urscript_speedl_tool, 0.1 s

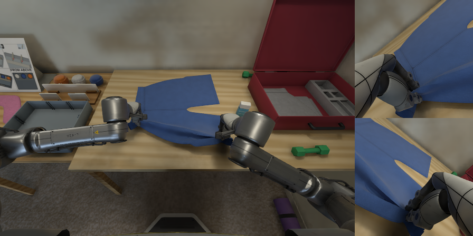R 185 522 337, 0 100 1, 0 -1 100, 0, tips 16 38 135, 26 53 135, 7 55 138, -11 51 132. L -180 553 432, 0 100 1, 0 1 -100, 0, tips 16 -38 135, 25 -53 135, 5 -55 136, -11 -52 132. Base. Head 0 50. Camera 1403, 0 77 63, 100 0 0

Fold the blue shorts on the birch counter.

speedl(in_tool([0.008, 0.051, -0.094, 0.00, 0.00, 0.00]), a=5) # right
rq_move(255) # right
set_thumb([0.000, 0.000, 0.000]) # right
set_index([0.000, 0.000, 0.000]) # right
set_middle([0.000, 0.000, 0.000]) # right
set_ring([0.000, 0.000, 0.000]) # right
speedl(in_tool([-0.004, -0.021, -0.055, 0.00, 0.00, 0.00]), a=5) # left
rq_move(255) # left
set_thumb([0.000, 0.000, 0.000]) # left
set_index([0.000, 0.000, 0.000]) # left
set_middle([0.000, 0.000, 0.000]) # left
set_ring([0.000, 0.000, 0.000]) # left
set_base([0.000, 0.000, 0.00])
set_head([0.00, 0.00])
